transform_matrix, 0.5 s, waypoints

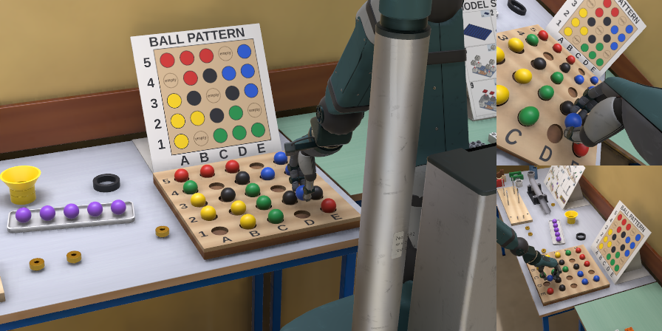R 517 -65 832, 2 0 -100, 98 -17 2, 23, tips 15 27 124, 24 65 125, 7 66 125. Base. Camera -686 645 1570, 80 -40 -44, -44 -90 1
matrix: 0.172 0.985 0.023 0.517 0.985 -0.172 -0.005 -0.065 -0.001 0.023 -1.000 0.832; gripper: 0.023; thumb: 0.015 0.027 0.124; index: 0.024 0.065 0.125; middle: 0.007 0.066 0.125
base: 0.000 0.000 0.000

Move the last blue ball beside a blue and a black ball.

matrix: 0.231 0.973 0.023 0.601 0.973 -0.230 -0.007 -0.115 -0.002 0.024 -1.000 0.826; gripper: 0.009; thumb: 0.016 0.035 0.123; index: 0.023 0.060 0.124; middle: 0.007 0.064 0.125
